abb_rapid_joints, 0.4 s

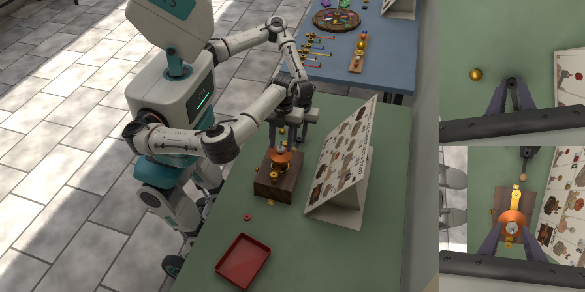R joints 108 10 -94 88 -72 90 -14, 429 11 192, 0 0 -100, 100 2 0, 47. L joints 101 48 -119 105 93 -69 -35, 447 243 16, 0 0 -100, 100 1 0, 24. Torso joints 326. Base. Camera 650 -856 1093, -33 62 -71, 92 39 -8
T_ROB_R: MoveAbsJ [108.1,10.2,-94.0,88.0,-72.3,90.2,-13.6], vmax, fine, tool0;
T_ROB_R: g_MoveTo 47.2;
T_ROB_L: MoveAbsJ [101.3,47.7,-118.8,104.7,92.5,-68.6,-34.8], vmax, fine, tool0;
T_ROB_L: g_MoveTo 24.1;
Set_torso [325.6];
Set_base [0.0,0.0,0.0];

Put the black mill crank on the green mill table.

T_ROB_R: MoveAbsJ [107.4,10.4,-94.4,88.6,-72.9,89.4,-13.4], vmax, fine, tool0;
T_ROB_L: MoveAbsJ [101.3,47.7,-118.7,104.7,92.6,-68.6,-34.6], vmax, fine, tool0;
T_ROB_L: g_MoveTo 13.7;
